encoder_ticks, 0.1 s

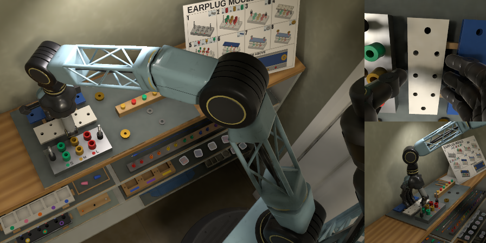R joints -11 31 10 85 -5 64 39, 750 222 48, 0 0 -100, 96 -29 0, 57, tips 0 -41 175, 30 40 178, 0 39 178, -30 39 178. Torso joints 261. Camera 187 508 1108, 25 -44 -86, -74 -66 12
1920,2401,2157,3017,1986,2780,2487,57,0,-41,175,30,40,178,0,39,178,-30,39,178,261

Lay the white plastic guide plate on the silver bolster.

1920,2401,2157,3021,1986,2775,2486,58,0,-41,176,30,39,178,0,39,178,-30,39,178,261
